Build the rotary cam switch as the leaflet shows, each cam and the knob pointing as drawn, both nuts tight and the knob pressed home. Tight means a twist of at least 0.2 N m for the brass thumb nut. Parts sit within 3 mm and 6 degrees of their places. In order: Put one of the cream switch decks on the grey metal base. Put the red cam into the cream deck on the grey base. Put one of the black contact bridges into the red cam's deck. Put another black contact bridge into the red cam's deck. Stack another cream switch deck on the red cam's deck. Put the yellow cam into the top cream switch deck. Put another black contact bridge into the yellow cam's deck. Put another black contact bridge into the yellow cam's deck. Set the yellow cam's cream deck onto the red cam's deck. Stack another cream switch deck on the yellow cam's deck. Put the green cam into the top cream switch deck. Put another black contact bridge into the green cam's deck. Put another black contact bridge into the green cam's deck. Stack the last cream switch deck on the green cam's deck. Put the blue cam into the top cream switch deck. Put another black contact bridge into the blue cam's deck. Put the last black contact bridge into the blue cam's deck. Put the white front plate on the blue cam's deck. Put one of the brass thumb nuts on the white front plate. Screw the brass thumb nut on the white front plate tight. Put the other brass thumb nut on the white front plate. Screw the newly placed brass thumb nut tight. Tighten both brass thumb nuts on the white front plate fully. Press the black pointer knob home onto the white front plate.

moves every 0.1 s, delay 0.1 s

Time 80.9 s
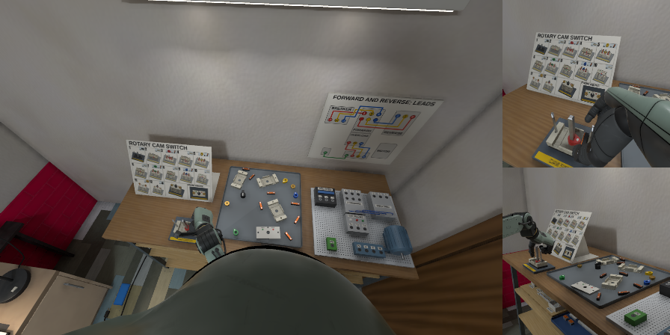C552 R429718341446584505511501599032t519521649i520592650m508552589r487548580e504664233

R500510500
R500506499
hold
R500500500
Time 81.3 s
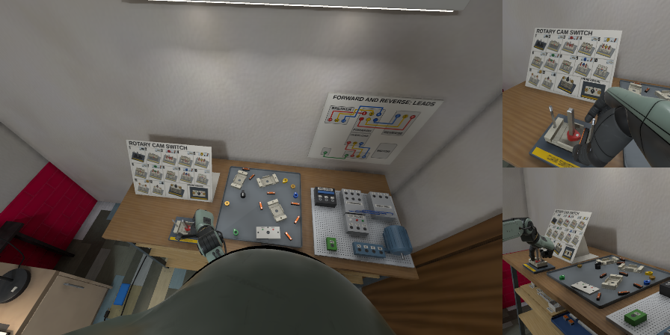C552 R429723341446584505511501599032t519521649i520592650m508552589r487548580e504664234

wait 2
R500501500
R500502501501501500500
R500505501
R501508500
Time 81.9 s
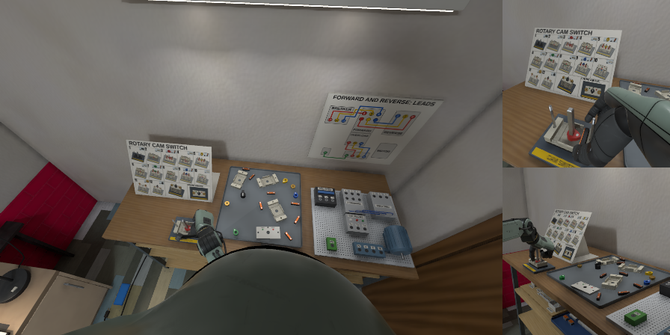C552 R429723341446584506511500599032t519521649i520592650m508552589r487548580e504664234

R500508500
R500508500
R500507500
R500505501
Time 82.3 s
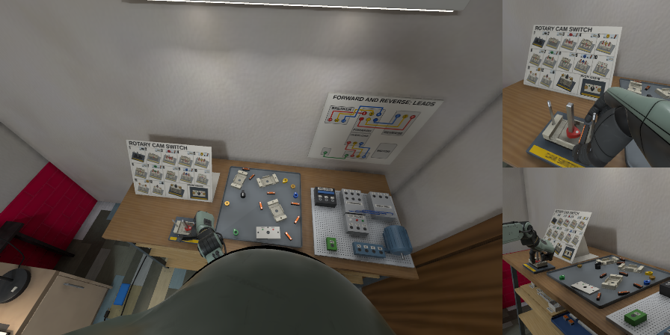C552 R429727341446584506511500599032t519521649i520592650m508552589r487548580e503664234

hold
R500501500
hold
hold
Rt500501500
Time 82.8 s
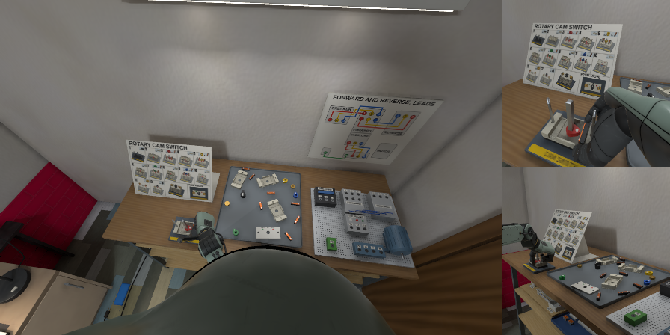C552 R429728341446584506512500599032t519521649i520592650m508552589r487548580e503664235

Rt500505500i500496500
Rt500508500i500493500
Rt500510500i500490500
Rt500501500i500499500
Rt500503499i500498499m500500499r500500499
